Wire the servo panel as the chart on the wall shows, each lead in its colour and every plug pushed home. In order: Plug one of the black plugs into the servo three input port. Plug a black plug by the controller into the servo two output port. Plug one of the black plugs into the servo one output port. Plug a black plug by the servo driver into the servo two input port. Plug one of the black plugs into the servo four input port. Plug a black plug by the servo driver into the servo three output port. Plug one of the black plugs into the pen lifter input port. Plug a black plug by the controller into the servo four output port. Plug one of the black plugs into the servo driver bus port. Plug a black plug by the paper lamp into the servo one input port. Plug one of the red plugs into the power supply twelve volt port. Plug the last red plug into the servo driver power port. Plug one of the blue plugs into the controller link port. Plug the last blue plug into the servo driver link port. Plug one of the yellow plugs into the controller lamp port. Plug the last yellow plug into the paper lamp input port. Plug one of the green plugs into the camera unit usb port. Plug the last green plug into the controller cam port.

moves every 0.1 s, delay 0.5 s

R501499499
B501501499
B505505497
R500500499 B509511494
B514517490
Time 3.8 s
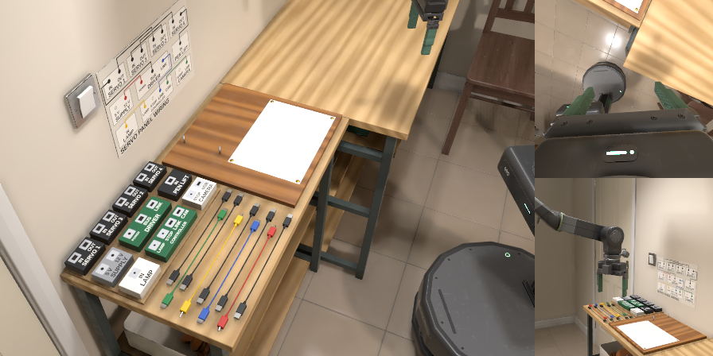C547 R595686546500600500491500600110e663593494

B519522487
B523527484
B527532481
B531536478
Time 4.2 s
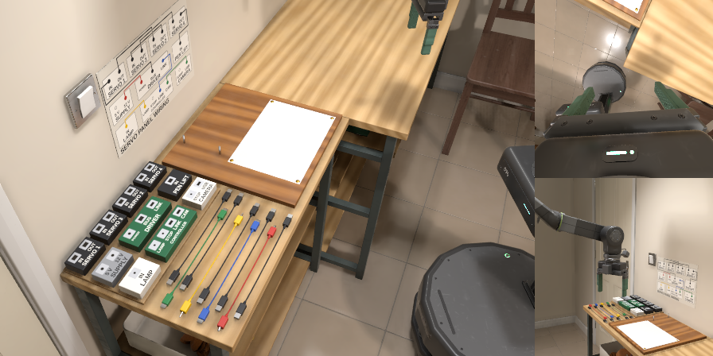C547 R594686545500600500492500600110e662593492

B535539475
B538543473
B541546471
B544549470
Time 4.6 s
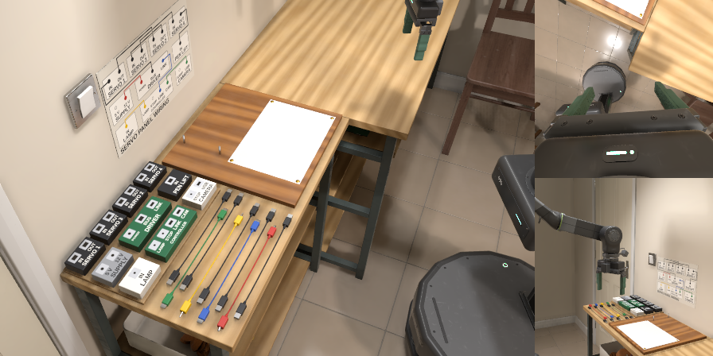C547 R588686537500600500496500600110e654593482

B546551469
B547553468
B548554466
B549555466
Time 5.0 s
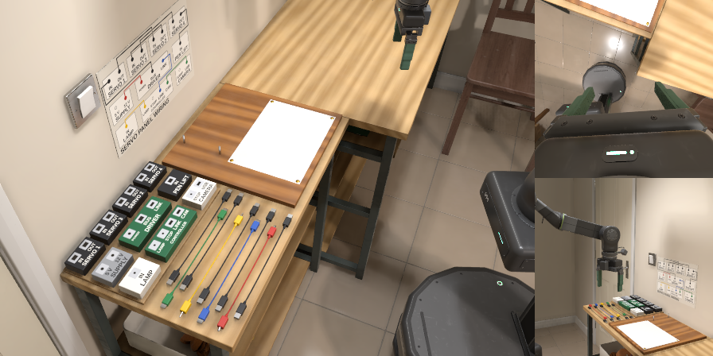C547 R578686527500600500504500600110e639593467

B549555466
B548554467
B547553467
B546551468
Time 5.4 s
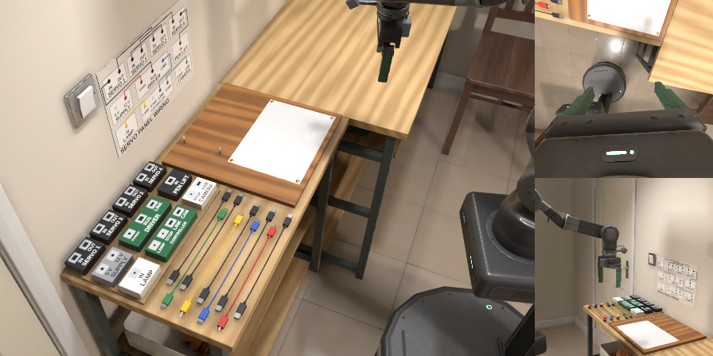C547 R566686516500600500513500599110e624593453

B544549470
B542547471
B539544473
B535541475
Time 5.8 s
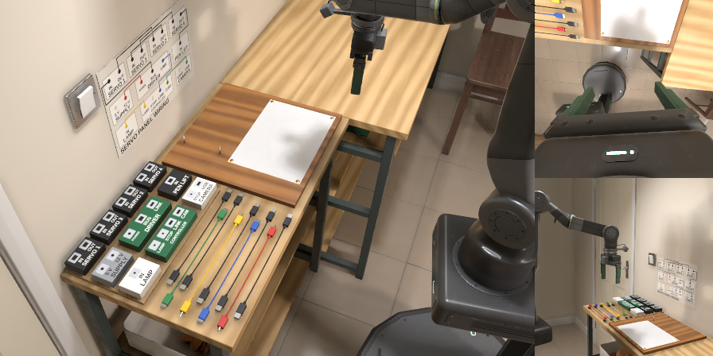C547 R551686505500600500523500597110e602593436

B532537478
B528532480
B524527483
B520523486
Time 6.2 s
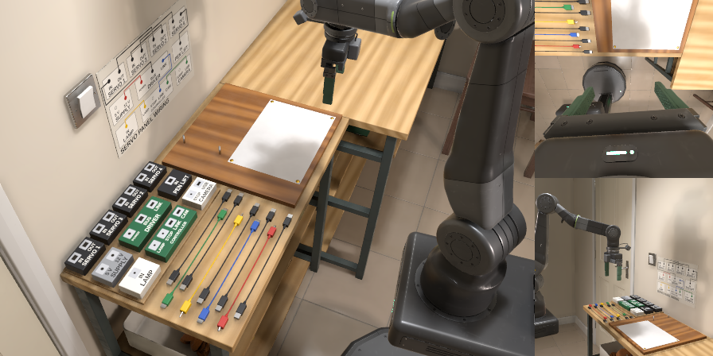C547 R536686496500600500531500595110e581593423

B515518489
B510512492
B506507496
hold
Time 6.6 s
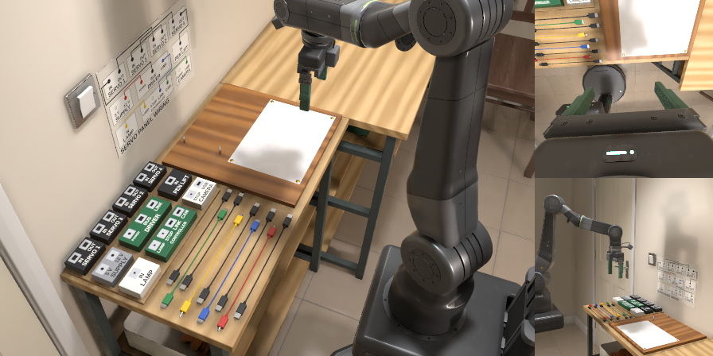C547 R524686490500600500538500592110e561593413

hold
hold
hold
hold
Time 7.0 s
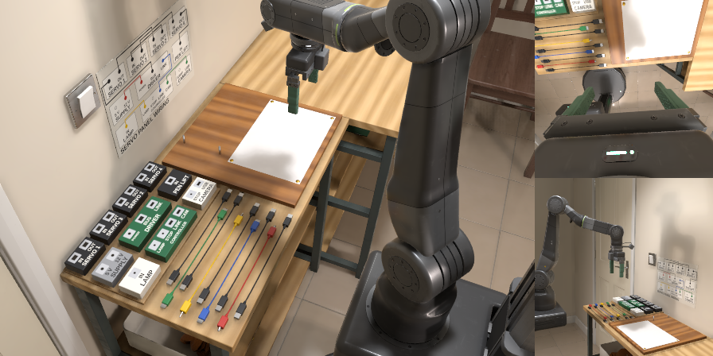C547 R520686488500600500540500592110e556593410

R499495498502497499460
R497491497504493498460
R493489495505489497460
R490491494507486497500
R487493493508484496460
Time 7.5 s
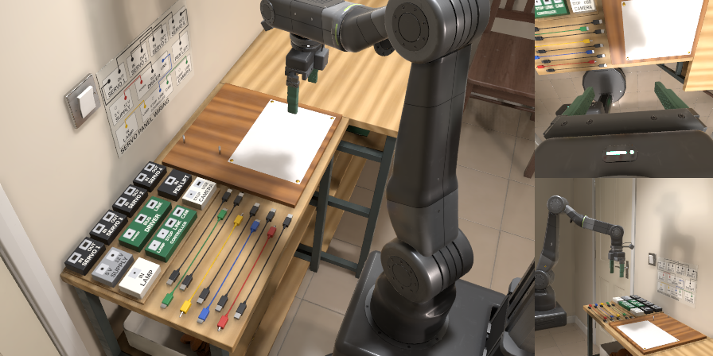C547 R520686488500600500540500592110e555593410

R486495492508484495460
R485497492507484494465
R484497492507484494500
R484498491507484493500
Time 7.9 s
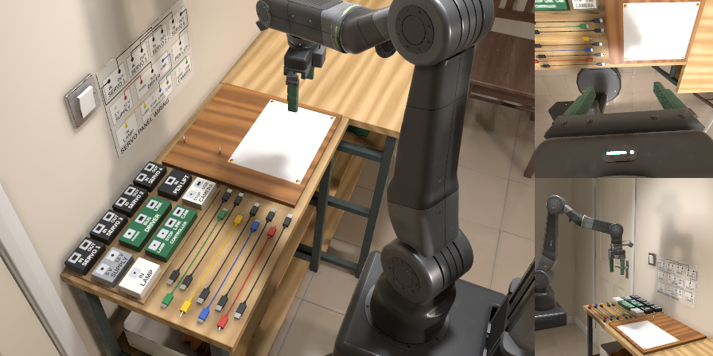C547 R518683487503600506529494596085e556592406

R484499491507484493500
R484500491507484492500
R483499491506484492500
R483499491506484491500
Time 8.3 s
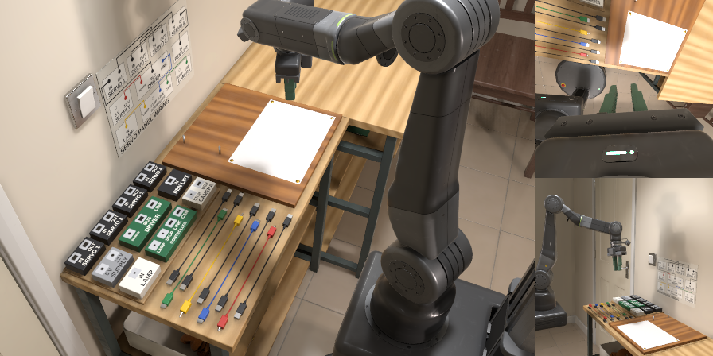C547 R511681484508598518504481598020e556592402

R483500491506485491500
R483500491506485491500
R483499491506485490500
R483499490505486489500
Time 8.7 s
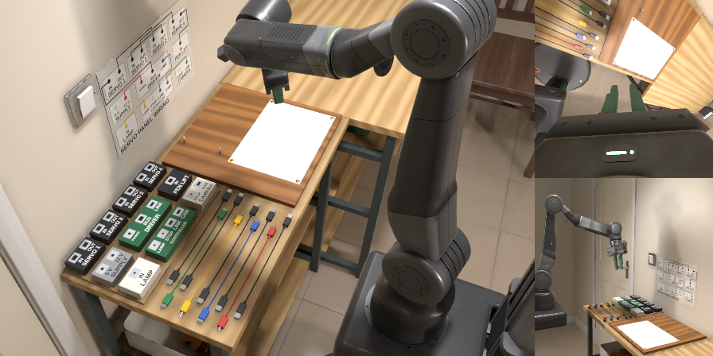C547 R505681481513595529481473595020e555591400

R482499490505486489500
R482500491505486489500
R483500491505486488500
R483501491505487488500
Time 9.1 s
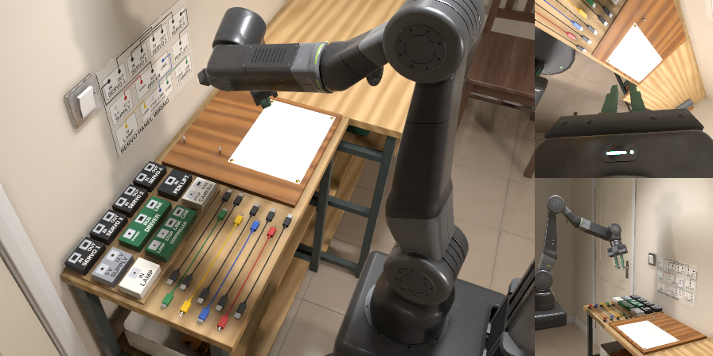C547 R497681478517590541456470585020e551592399

R484503492504487488500
R487506494504488487500
R489509496504488486500
R491513498504488487500
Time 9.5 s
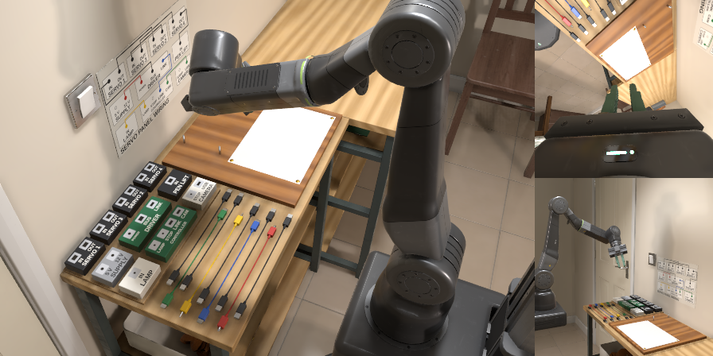C547 R490681474522583552435473571020e546593399

R494515500504489488500
R497515502503492490500
R500513502502495492500
R501507502501497496500
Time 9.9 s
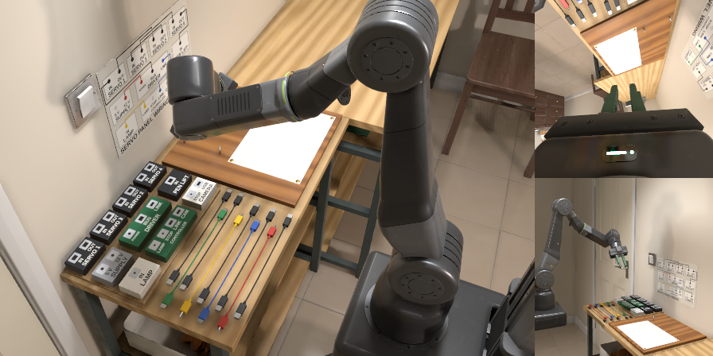C547 R482683470527573563417485553020e536596399

hold
R502499500
hold
hold
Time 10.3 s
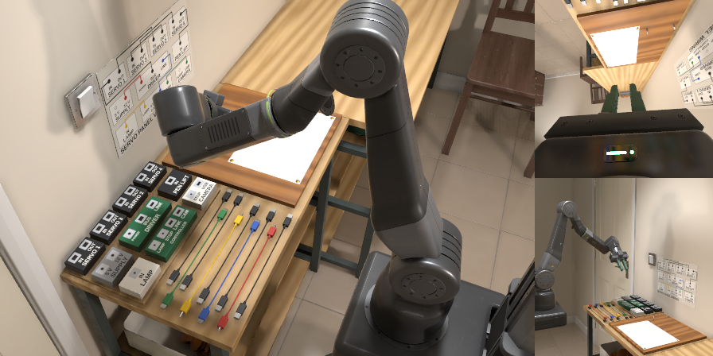C547 R479688470529566570409497541020e531598400

hold
hold
R502499499
hold
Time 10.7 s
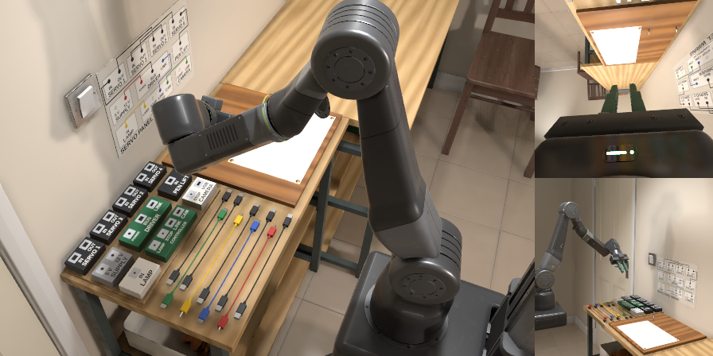C547 R479690471530564571408500539020e529599400

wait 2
R501501500
R501504500e500505500
R501509500e500510500
R501513500e500515500
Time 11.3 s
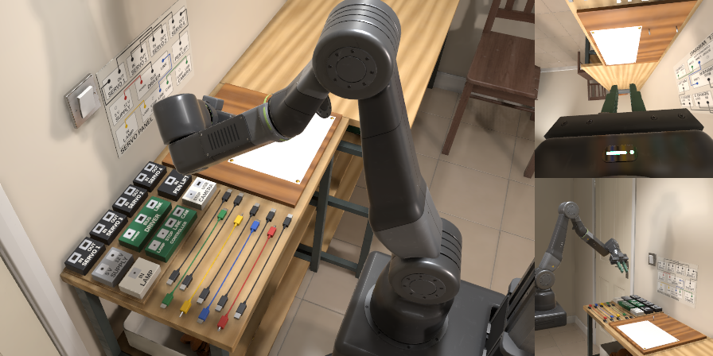C547 R480690471530564571408500539020e529598400

R501518500e500518500
R501523499e498521500
R501525499e497522501
R501522500e499521500
R501521500e500521500
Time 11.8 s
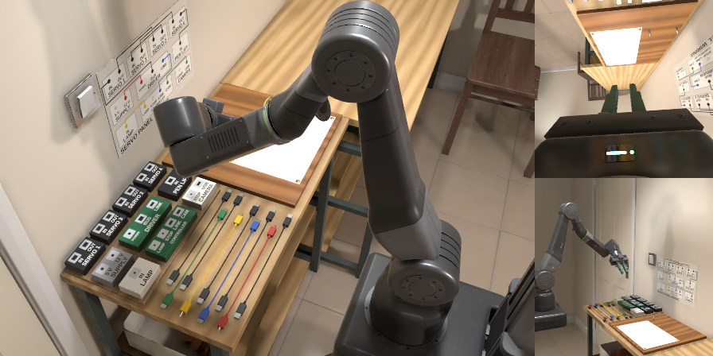C547 R480693471530564571408500539020e529602400

R501520500e500521500
R501519499e500521500
R501519499e500521500
R501521499e500521500
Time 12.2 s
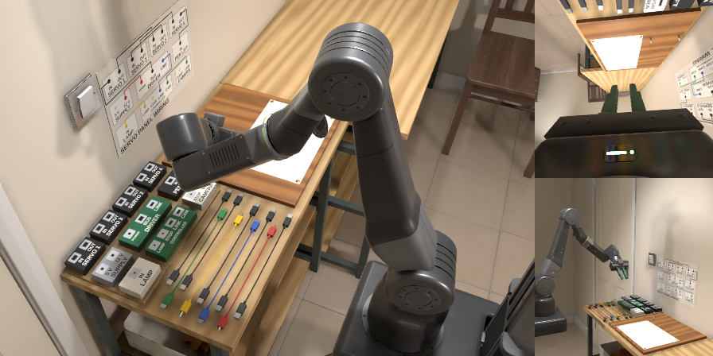C547 R480703471530564571408500539020e528611400

R501520500e500521500
R501520500e500521500
R501519500e500521500
R501520500e500521500
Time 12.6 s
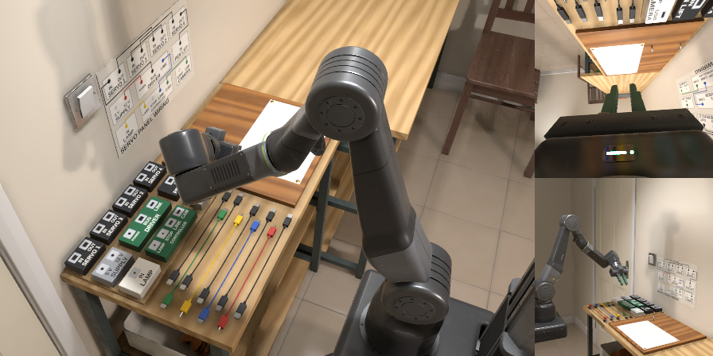C547 R480711471530564571408500539020e528618400

R501521500e499521500
R501520500e500521500
R501519499e500521500
R501519499e500521500
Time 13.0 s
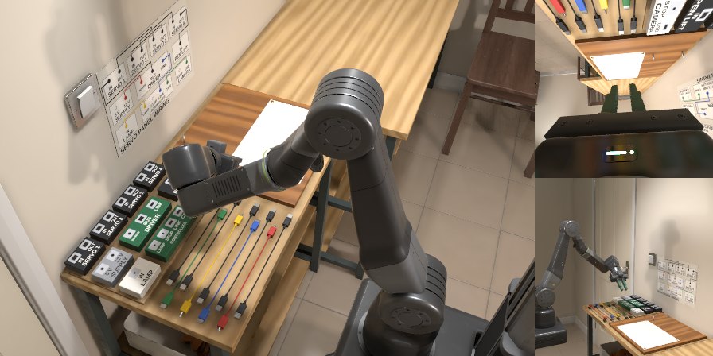C547 R480720471530564571408500539020e528627400

R501520500e500521500
R501520500e500521500
R501520500e500521500
R501521499e499521500
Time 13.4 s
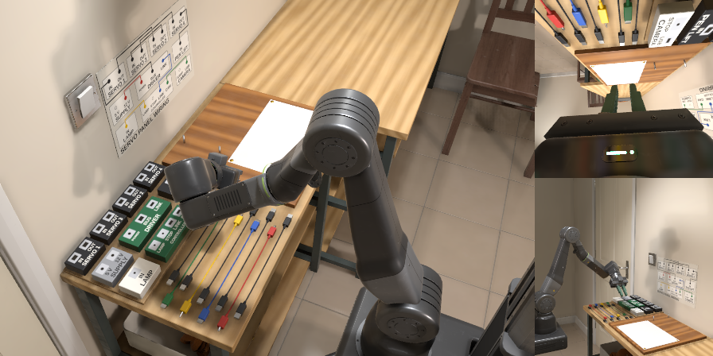C547 R480730471530564571408500539020e528638400

R501520500e500521500
R500517500e502520499
R500512500e503518499
R501507499e502511499
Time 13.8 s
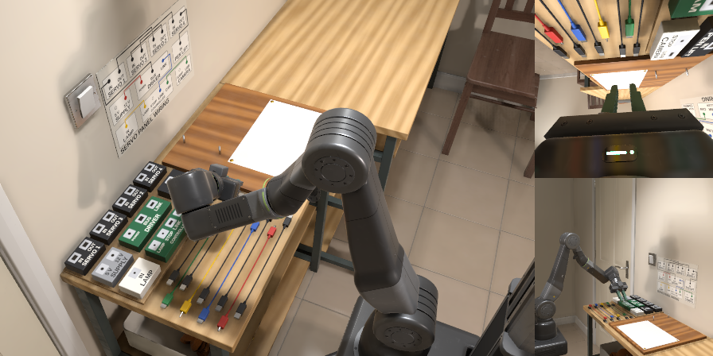C547 R480738471530564571408500539020e528645400

hold
hold
hold
hold
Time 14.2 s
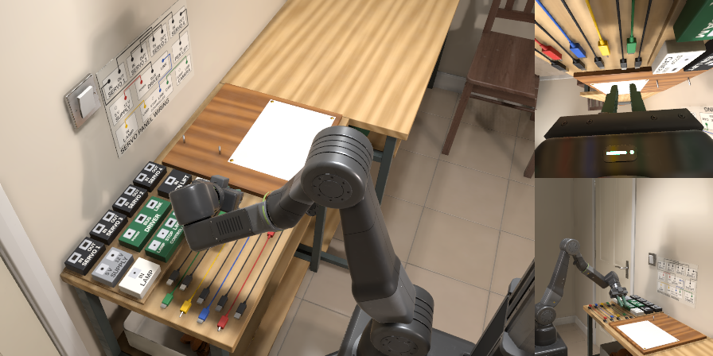C547 R480747471530564571408500539020e529654400

hold
R502508505
R504517511
R505522514
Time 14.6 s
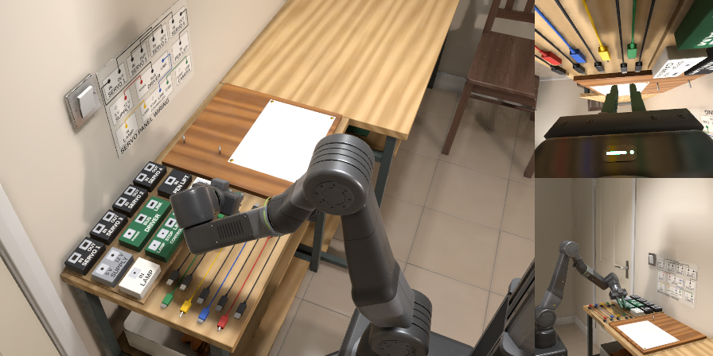C547 R480749471530564571408500539020e529657400

R505522513500501500500
R505520511
R504517508
R503509504
hold
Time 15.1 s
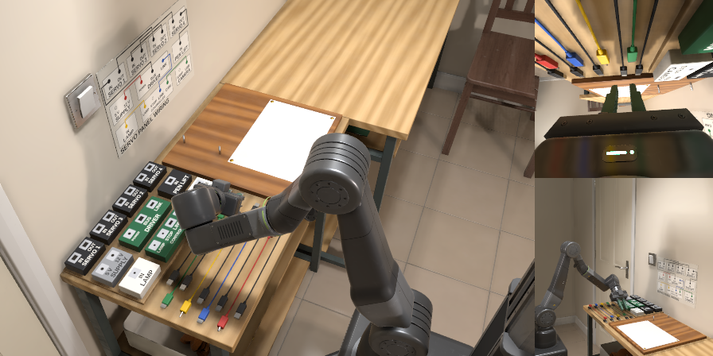C547 R481753474530564571408500539020e526659403

hold
R500499500500500500480
hold
hold
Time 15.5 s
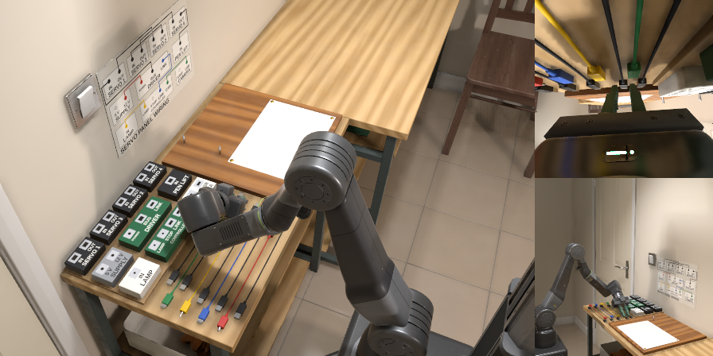C547 R482761478531564570408500540020e522661406

hold
hold
hold
R502490498499500501500
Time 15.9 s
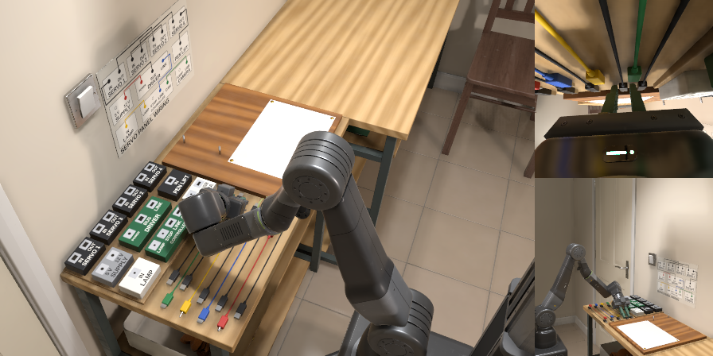C547 R482762479530564570408500540015e522661406

R502479496499501503500
R503467492498504507500
R503460488497507510500
R505456484496508512500
R505457482495509513500
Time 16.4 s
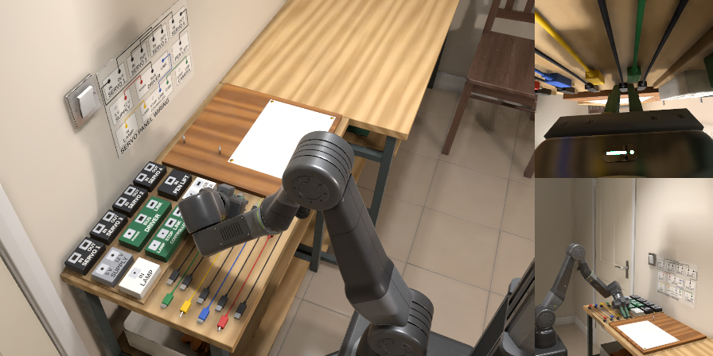C547 R482761478530564570408500540014e522661406

R505459481494511514500
R505462481494511514500
R504463482494511513500
R504463484494512513500
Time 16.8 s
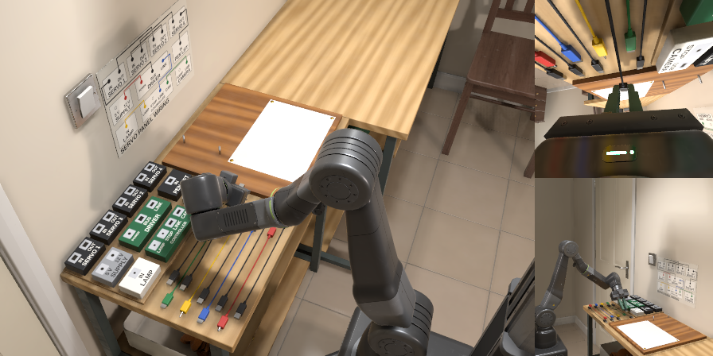C547 R483747474527570566412491546014e532656402

R503464488493512513500
R502463492493512512500
R499462499493512511500
R497463507493512511500
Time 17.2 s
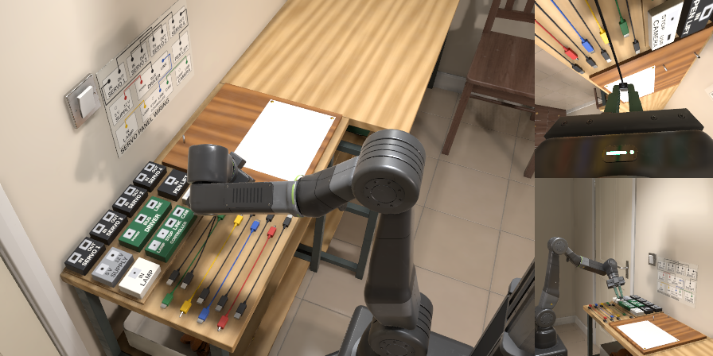C547 R485727465520581555425477562014e550650395

R493466520493512510500
R490470528493512509500
R487478524493512509500
R486485514493512509500
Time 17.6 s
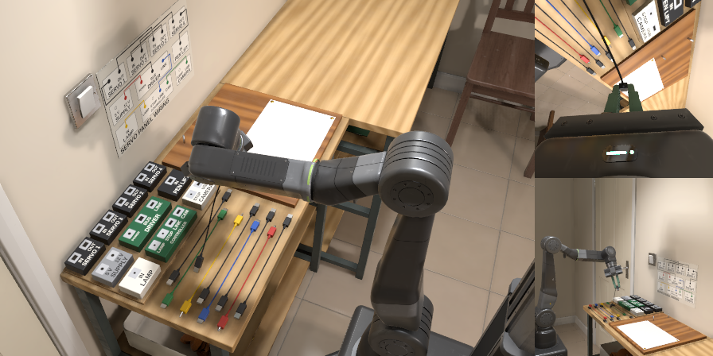C547 R486711462513589543442471576014e558649393

R487490504492513509500
R487493498492514509500
R488494494491514509500
R488495491491513508500
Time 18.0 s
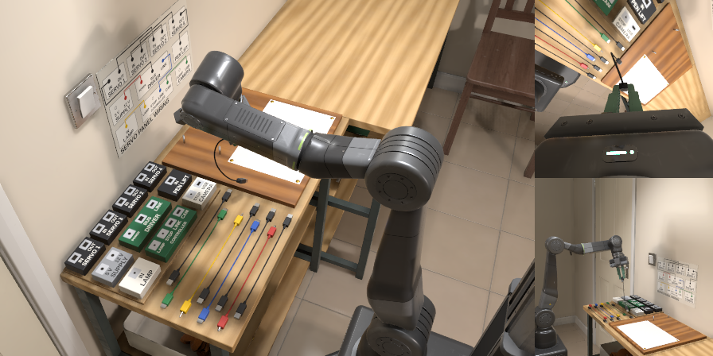C547 R481699471506595531461473588014e551650398

R488496489490513508500
R488497487490514507500
R488497487490514507500
R488496486490514506500
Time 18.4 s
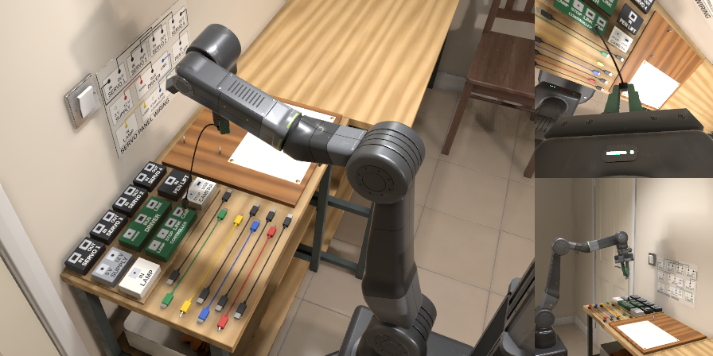C547 R476696472500598521481479596014e547651401

R489497485489514506500
R488497484489513505500
R488497484489513505500
R489497485489512504500
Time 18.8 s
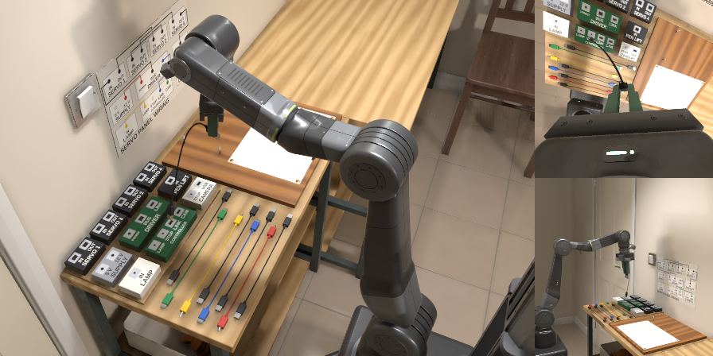C547 R470694467490599506505495600014e544652404

R492497487491510503500
R494498490493508502500
R496498494
R499499498499501501500
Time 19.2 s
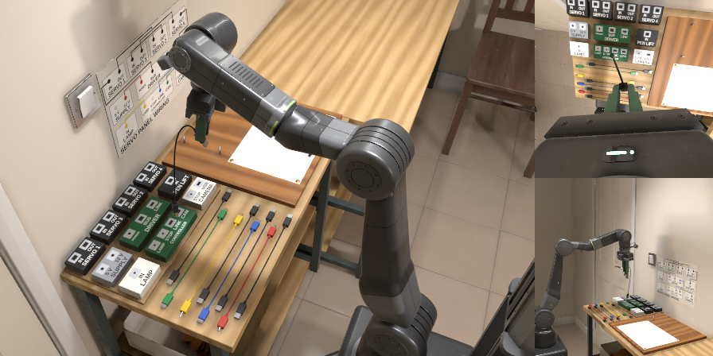C547 R465693461484599494523509597014e544653404

hold
hold
hold
hold
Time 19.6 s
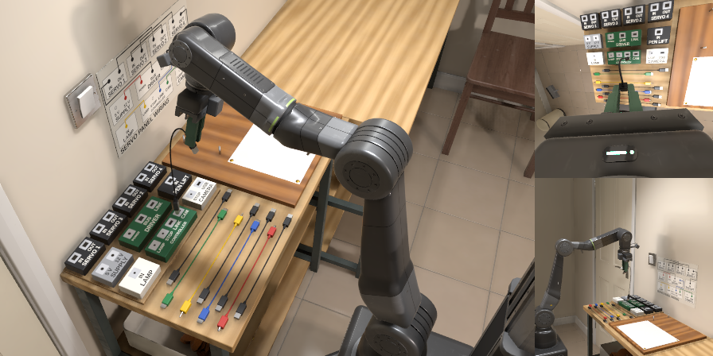C547 R461692457478597485535522591014e543653405

hold
hold
hold
hold
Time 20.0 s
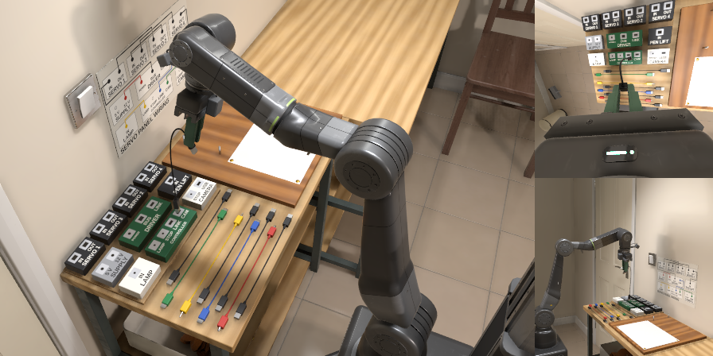C547 R461692456478596485535522591014e543653405

hold
hold
hold
hold
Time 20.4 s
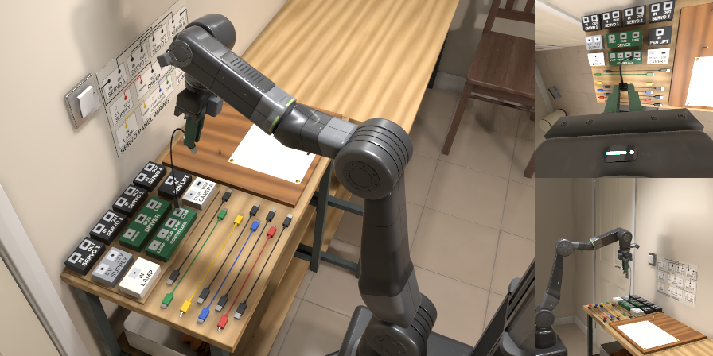C547 R461692456478596485535522591014e543653405

hold
hold
hold
hold
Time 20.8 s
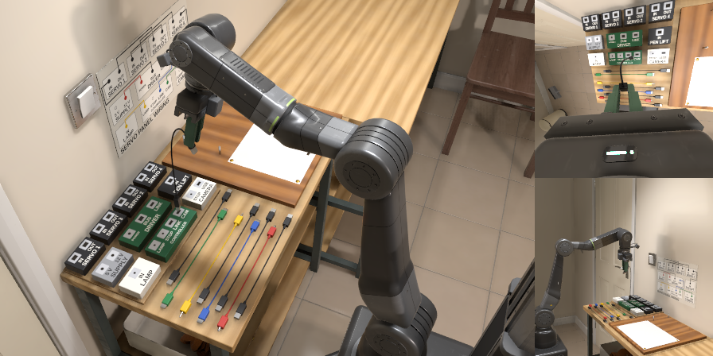C547 R461692456478596485535522591014e543653405

hold
hold
R502508505501501501500
R501518510502501503500
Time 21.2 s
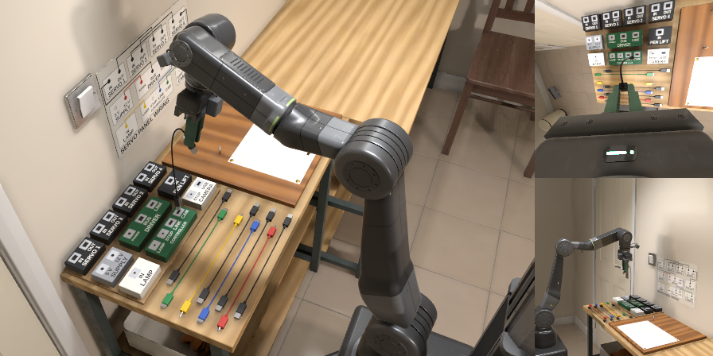C547 R461692456478596485535522591014e543653405

R495528512505501505500
R488534511507502507500
R480536506509502508500
R473535500510502509500
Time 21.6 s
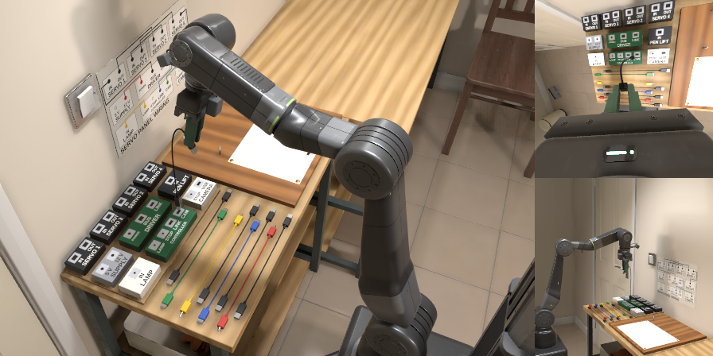C547 R461693457478596485535522591014e543653405

R468532495510502510500
R466529492509502510500
R465527489509502509500
R463526488508502508500
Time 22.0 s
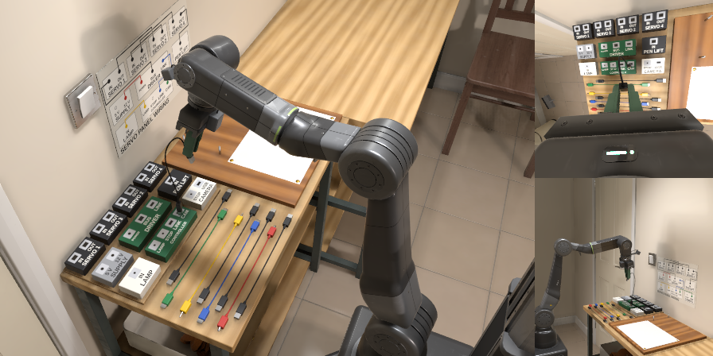C547 R458706462470595493536518592014e545652404

R462524487507502508500
R462522486507502508500
R462520484506501507500
R461519483505501506500
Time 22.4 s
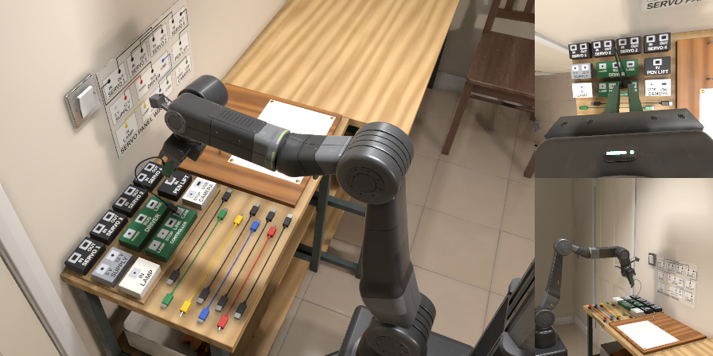C547 R444720460458590506536510593014e543652402

R460518484505501505500
R461519485505501505500
R464522489504501505500
R468524494503501504500
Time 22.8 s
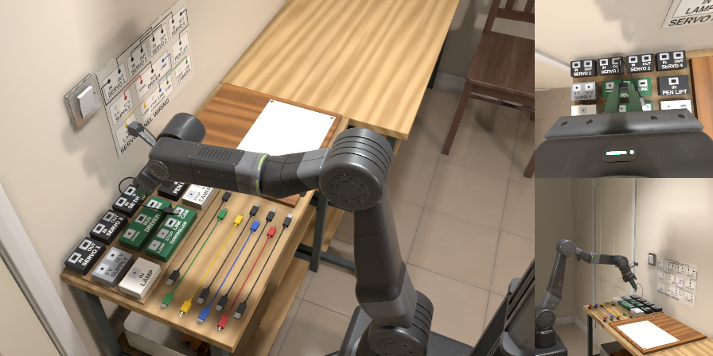C547 R428730455449584517538504592014e536654401

R477521500502500503500
R487517504
R496509504
hold
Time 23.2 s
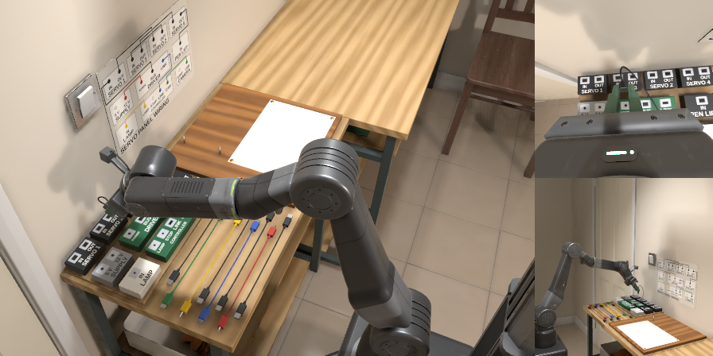C547 R409740448443579524540500592014e521661399

R501499501
hold
hold
hold
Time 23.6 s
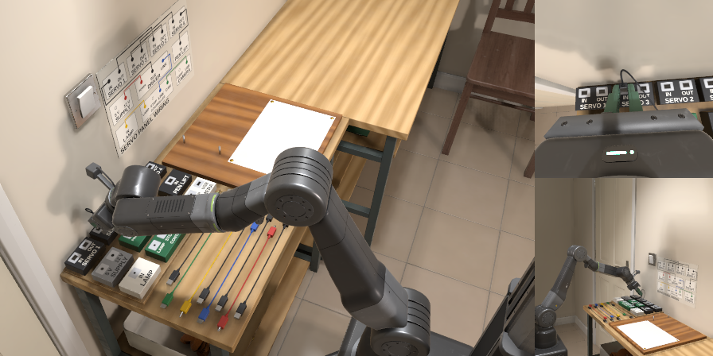C547 R402748449442577526540500592014e514665400

R501500500
R501502500
R501504500
R501505500
R501505500
R501505500
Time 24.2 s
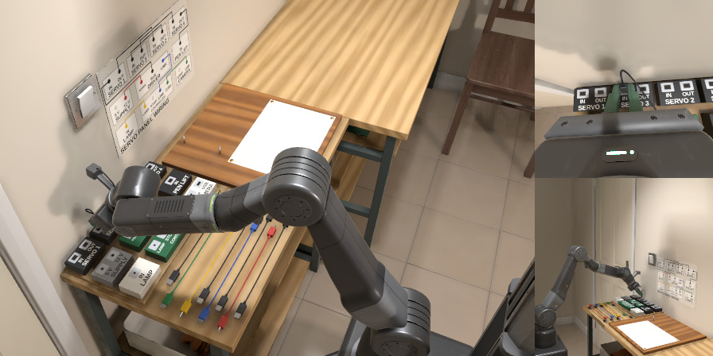C547 R402748449441577526540500592014e513665401

R501507500
R501508500
R501508500
R501509500
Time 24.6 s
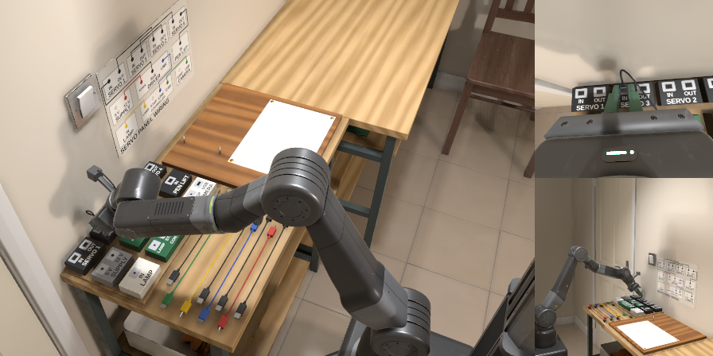C547 R402750449441577526540500592014e513665401

R501511500
R500513500
R501512500
R501514500
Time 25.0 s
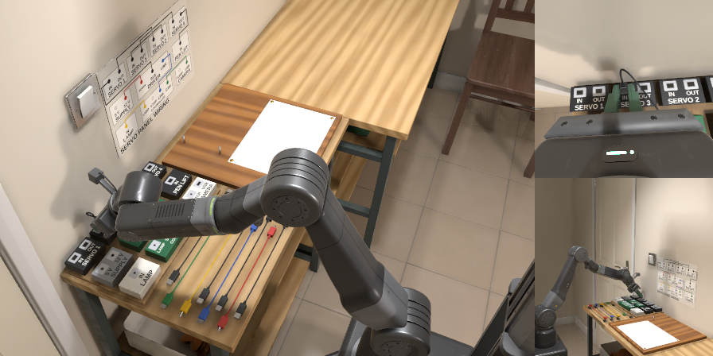C547 R402751449441576526540500592014e512666401

R501516500
R501519500
R500501500499500498500
hold
